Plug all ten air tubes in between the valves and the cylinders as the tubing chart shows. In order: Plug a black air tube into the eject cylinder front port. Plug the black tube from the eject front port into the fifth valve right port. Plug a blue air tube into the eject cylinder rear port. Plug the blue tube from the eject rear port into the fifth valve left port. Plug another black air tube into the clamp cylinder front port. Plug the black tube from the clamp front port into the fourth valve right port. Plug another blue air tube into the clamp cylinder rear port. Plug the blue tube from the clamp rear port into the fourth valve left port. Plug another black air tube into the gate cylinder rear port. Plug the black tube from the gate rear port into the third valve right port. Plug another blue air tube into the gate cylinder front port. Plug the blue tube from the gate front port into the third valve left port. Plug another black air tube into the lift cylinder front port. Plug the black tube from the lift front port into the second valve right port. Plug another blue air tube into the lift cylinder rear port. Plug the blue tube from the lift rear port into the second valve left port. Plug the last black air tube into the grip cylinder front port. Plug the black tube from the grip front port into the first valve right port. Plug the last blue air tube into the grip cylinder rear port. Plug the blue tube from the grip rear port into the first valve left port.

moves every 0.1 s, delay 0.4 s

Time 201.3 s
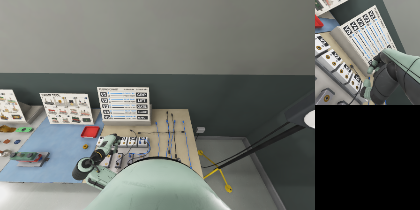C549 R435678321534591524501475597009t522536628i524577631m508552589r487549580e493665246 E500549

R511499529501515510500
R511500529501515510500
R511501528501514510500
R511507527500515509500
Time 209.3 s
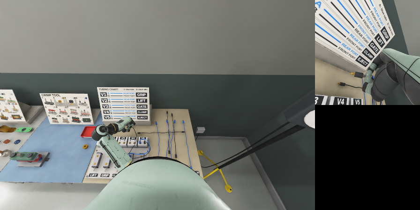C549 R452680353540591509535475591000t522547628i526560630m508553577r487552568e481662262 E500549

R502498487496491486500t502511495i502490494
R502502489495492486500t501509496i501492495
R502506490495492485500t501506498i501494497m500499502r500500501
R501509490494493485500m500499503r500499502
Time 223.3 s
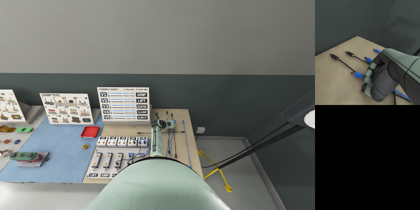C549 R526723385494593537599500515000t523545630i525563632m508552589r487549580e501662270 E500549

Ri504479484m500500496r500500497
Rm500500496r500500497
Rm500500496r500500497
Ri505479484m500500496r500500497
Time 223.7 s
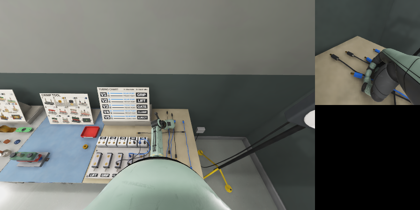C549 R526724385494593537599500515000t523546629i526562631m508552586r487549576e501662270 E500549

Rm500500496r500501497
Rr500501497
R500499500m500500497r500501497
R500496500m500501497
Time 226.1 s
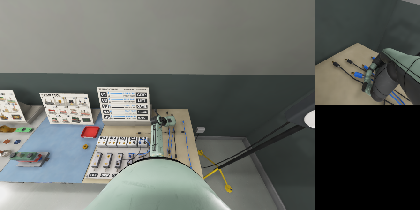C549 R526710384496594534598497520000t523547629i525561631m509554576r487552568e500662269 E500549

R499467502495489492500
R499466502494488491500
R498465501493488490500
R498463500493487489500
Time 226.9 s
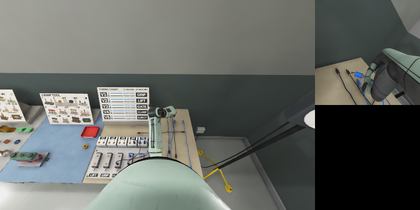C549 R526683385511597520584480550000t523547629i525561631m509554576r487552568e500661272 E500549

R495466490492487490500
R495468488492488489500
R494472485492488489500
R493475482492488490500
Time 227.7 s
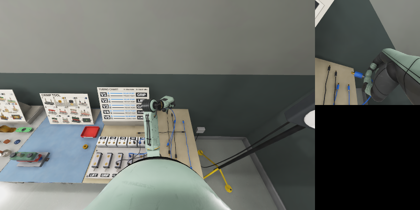C549 R523653376538592507549473583000t523547629i525561631m509554576r487552568e497660277 E500549

R493482478492488490500
R494482479492489491500
R494482481492489491500
R493482484492489491500t503523485
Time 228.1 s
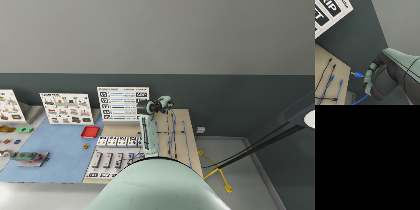C549 R521644366551586504528479594000t523547629i525562631m509554576r487552568e496660275 E500549

R491483487493489491500
R487483491495489492500
R483483495496489493500
R480484498497489494500
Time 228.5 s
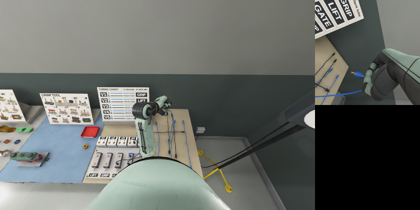C549 R518635357562578505508487599000t523547629i525561631m509554576r487552568e494661274 E500549

R477486501498489494500
R472487504499489495500
R468489506500489497500
R464492508500489498500
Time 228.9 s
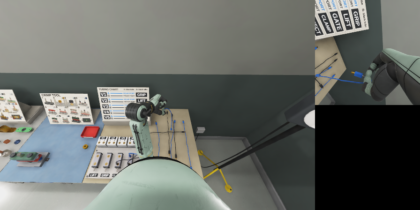C549 R512627354570570512489494599000t523547629i525562631m509554576r487552568e491660276 E500549

R460494509500489498500
R455498510500489499500
R452502511501490500500
R451503511501490500500
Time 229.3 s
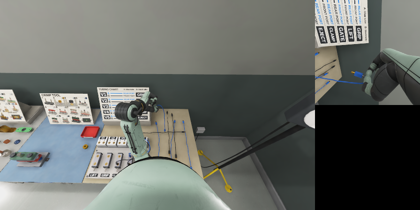C549 R499622356572566523472497596000t523547629i525562631m509554576r487552568e486658279 E500549

R450503511500490501500
R451503511500491501500
R452503511500492500500
R456504510499493500500
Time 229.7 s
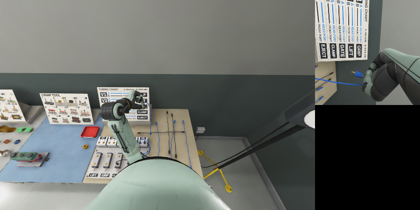C549 R479621362569564535457497590000t523547629i525562631m509554576r487552568e478656280 E500549

R460503509499494501500
R464503508500495501500
R468502507500495500500
R473501506499496500500
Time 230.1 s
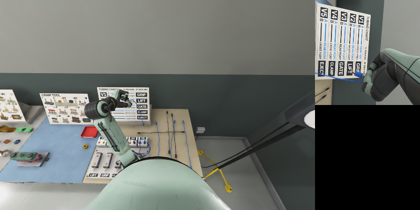C549 R456622367564564543446498584000t523547629i525562631m509554576r487552568e471654281 E500549

R477501505499497500500
R482502504500497500500
R486501503
R491500502
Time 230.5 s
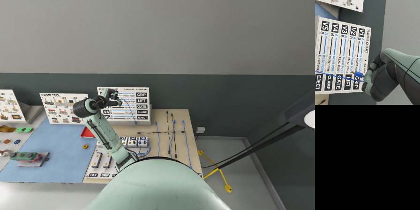C549 R441623371561564546440499580000t523547629i525562631m509554576r487552568e464650282 E500549

R495500502500499501500
hold
hold
hold
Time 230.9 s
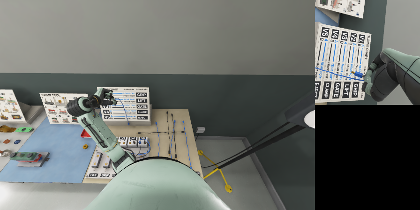C549 R433624372560564548438500578000t523547629i525562631m509554576r487552568e460648283 E500549

hold
hold
hold
R500502496
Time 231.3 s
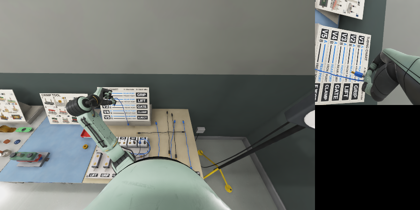C549 R432624373559565548437499578000t523547629i525562631m509554576r487552568e460648283 E500549

R500504491
R500508485501501501500
R499511479502502503500
R498515473502502503500
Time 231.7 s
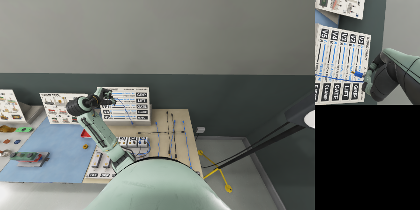C549 R432624373559565548437499578000t523547629i525562631m509554576r487552568e460648283 E500549

R499517469502502503500
R499519466501502503500
R499521464501502502500
R500523463501501502500
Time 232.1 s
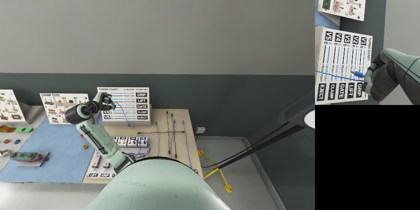C549 R432628365558565549439496579000t523547629i525562631m509554576r487552568e462651278 E500549

R501524463501501501500
R501526464501501500500
R500528464501500499500
R500531466501500497500
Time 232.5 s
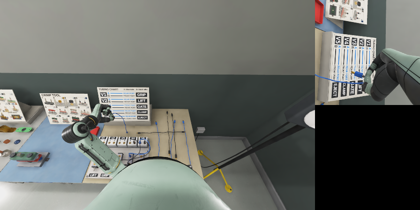C549 R431637349556566549441491580000t523547629i525562631m509554576r487552568e469658266 E500549

R500533470501500495500
R500535474500500494500
R500537477501500494500
R499538480501500493500
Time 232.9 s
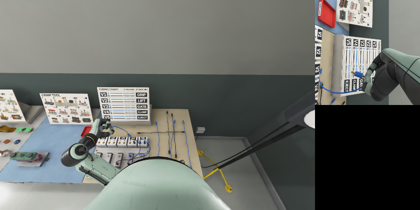C549 R431649333556565551441489580000t523547629i525562631m509554576r487552568e480663253 E500549

R499538483501500491500
R499538484502500491500
R499539485503499491500
R500537487503499492500
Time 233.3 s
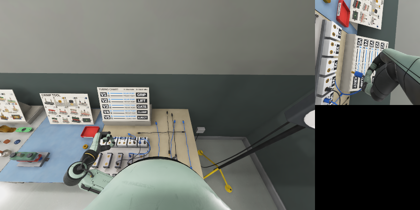C549 R431665322562558552440493579000t523547629i525562631m509554576r487552568e490665246 E500549

R501535489503499494500
R500529492502499496500
R500523495501499497500
R500515498
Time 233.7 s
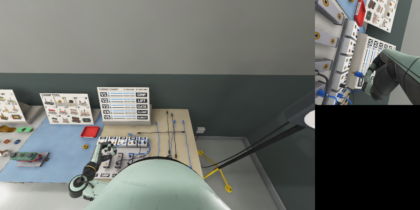C549 R431682315569546555439498579000t523547629i525562631m509554576r487552568e495666244 E500549

R500508500
R500503501499500501500
hold
hold
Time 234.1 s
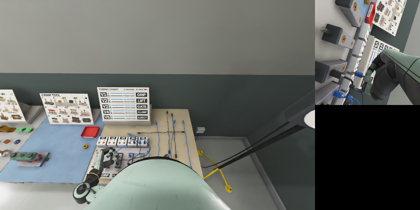C549 R432693312571540558437499578000t523547629i525562631m509554576r487552568e496666244 E500549

hold
hold
hold
hold
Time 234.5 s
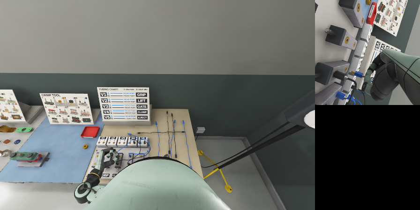C549 R431695312571541557437500578000t523547629i525562631m509554576r487552568e496666244 E500549

hold
hold
hold
hold
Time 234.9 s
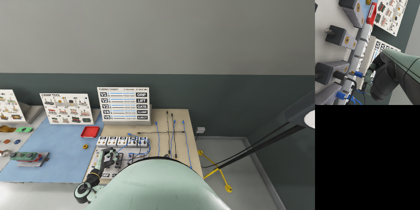C549 R431695312571541557437500578000t523547629i525562631m509554576r487552568e496666244 E500549

hold
hold
hold
R499507499
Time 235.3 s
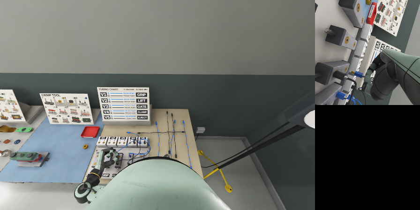C549 R431695312571541557437500578000t523547629i525562631m509554576r487552568e496666244 E500549

R499513499
R499511499
R499507500
R499505500
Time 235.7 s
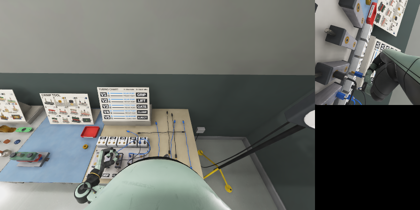C549 R431695312571541557437499578000t523547629i525562631m509554576r487552568e496666244 E500549

R500505500
R500503500
R500502500t503521487i505480485r499500499
R500502500t503521486i505479484
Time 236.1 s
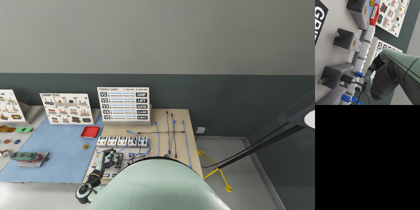C549 R431699312571541557437500578000t523547629i525562631m509554576r487552568e495666244 E500549

R500502500t503522485i505478483
R500502499
R501502499
hold
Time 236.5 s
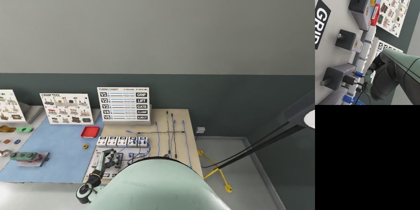C549 R431700312571541557437500578000t523547629i525562631m509554576r486552567e495666244 E500549

hold
hold
R500503500
R500506500
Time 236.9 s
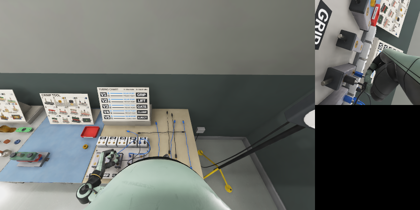C549 R431701312571541557437500578000t523547629i525562631m509554576r486552567e495666244 E500549

R500508501
R501510501
R501511500
R501509500
R501506500
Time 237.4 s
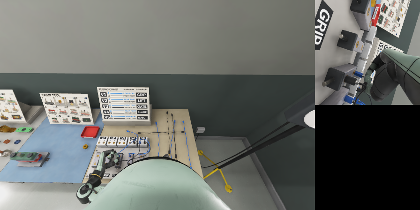C549 R431701312571541557437499578000t523547629i525562631m509554576r486552567e495666244 E500549

R501504500
R500502500
R500500500
hold
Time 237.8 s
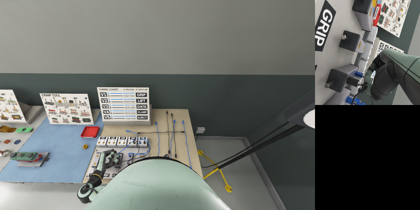C548 R430703312571541557437499578000t523547629i525562631m509554576r486552567e494666244 E500549

hold
hold
Rt502519488i504482486m500500501r501500502
Rt500507494i501495493m500499507r501498506
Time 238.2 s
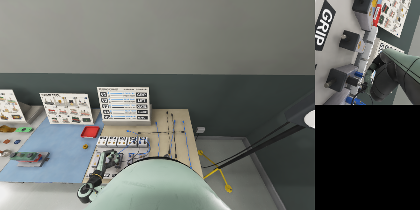C549 R431702312571541557437500578000t523547629i525562631m509554576r486552567e495666244 E500549

Rt499493499i499510499m499501509r501497509
Rt499489500i498514500m499499512r500500508
Rt499488501i498514500r500499507
Rt500490502i499508501
Rt501494501i500502500
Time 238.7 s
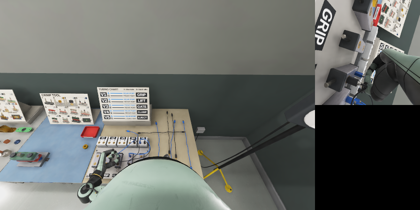C549 R431703312571541557437500578000t523547628i525563631m509553580r487550571e495666244 E500549

hold
Ri500499500
Rt501500500
R499499499t501501500
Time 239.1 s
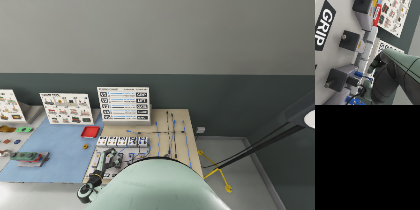C549 R431703312571541557437500578011t521534629i523578630m508552589r487549579e495666244 E500549

R497498497t501502500
R494495495
R491491492t501502499
R488484490
R488476490500500502500
R490472492500501505500t500501500
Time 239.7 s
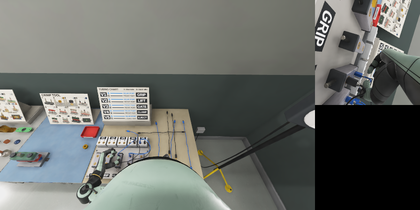C549 R430702311571541557437500578012t522534629i524577631m508552589r487549579e495666244 E500549

R494472495499502508500
R497474498499503512500
R500477499499504516500
R501481502498505517500
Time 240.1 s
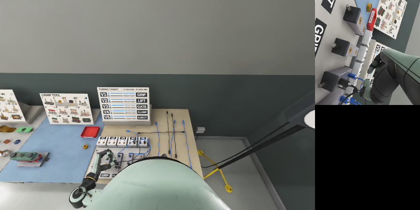C549 R426695308570542558437499578010t523536628i524577631m508552589r487549579e492665244 E500549

R502484506498506516500
R504487511499507515500
R507491517499510514500
R508495522498512513500
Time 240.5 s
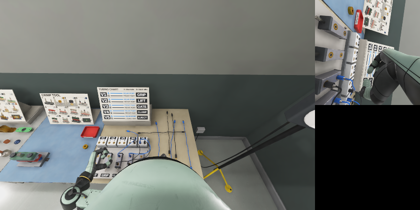C549 R424684306563555554441489580009t523536628i524577631m508552589r487549579e492665244 E500549

R509498525498513512500
R510499525499513512500
R510499526499513512500
R509498526500513512500
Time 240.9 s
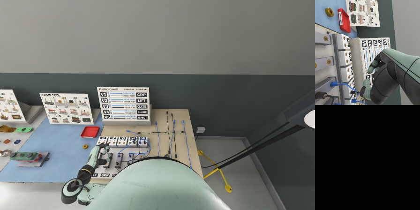C549 R425679310554571545455478587009t523536628i524577631m508552589r487549579e492665244 E500549

R510498526500514512500
R510499526500514511500
R510499527500514511500
R510499527500513511500
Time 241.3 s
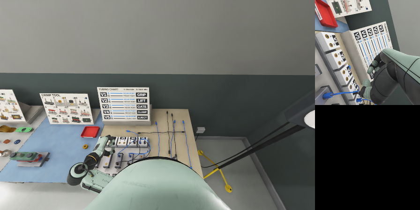C549 R429679321547582533478475594009t523536628i524577631m508552589r487549579e489665247 E500549

R510499528501513512500
R511499529501514512500
R511498529501514511500
R511498529501514511500
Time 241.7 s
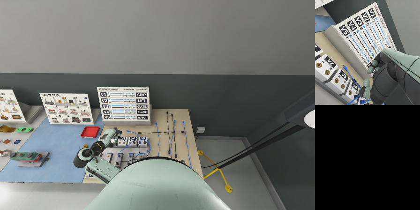C549 R433679333538590523504474596009t523536628i524577631m508552589r487549579e485664251 E500549

R511499529502514511500
R511500529501514510500
R511502528501514510500
R509510524500514510500
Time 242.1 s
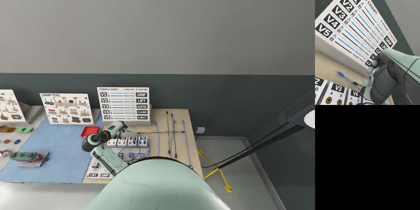C549 R438679345525596516529477593009t523536628i524577631m508552589r487549579e482663258 E500549

R507520518497514509500
R504531511495514507500
R501542504494513505500
R500545501494510504500
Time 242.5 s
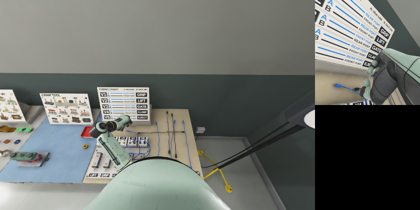C549 R442679358512598513552482583009t523536628i524577631m508552589r487549579e479661266 E500549

R500544500495507502500
R500539500498504501500
R500532500499502501500
R500523499
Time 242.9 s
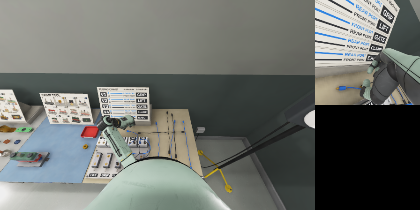C549 R443693363502600505570495571009t523536628i524577631m508552589r487549579e477659271 E500549

R500514499
R500508499
hold
hold
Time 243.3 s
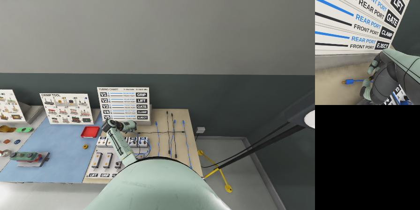C549 R443711363500600499576500565009t523536628i524577631m508552589r487549579e477658273 E500549

R500500501
R499505502
R499510503501500500500
R498514503
